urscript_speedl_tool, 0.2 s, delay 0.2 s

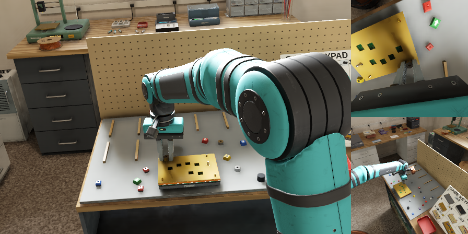R -67 626 890, 0 100 0, -100 0 7, 17. Base. Camera 1412, -3 49 87, 100 6 0

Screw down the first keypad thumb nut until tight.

speedl(in_tool([0.000, 0.000, 0.000, 0.00, 0.00, 1.83]), a=5)
rq_move(221)
set_base([0.000, 0.000, 0.00])
